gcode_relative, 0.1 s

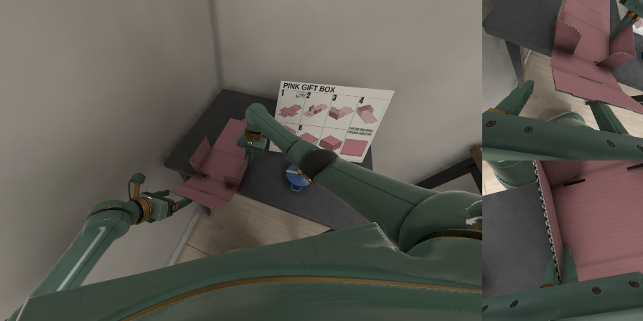R 491 -116 877, -29 19 -94, 52 86 1, 2. L 355 164 933, 49 -47 -74, -50 -84 20, 93. Base. Camera 106 -13 1461, 56 -11 -82, -19 -98 0

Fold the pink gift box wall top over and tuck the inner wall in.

T1 G91 G1 X0.0 Y0.0 Z0.0 A0.0 B0.0 C0.0 S1.1
T2 G91 G1 X5.0 Y-3.0 Z4.4 A-0.2 B1.1 C-0.3 S92.6
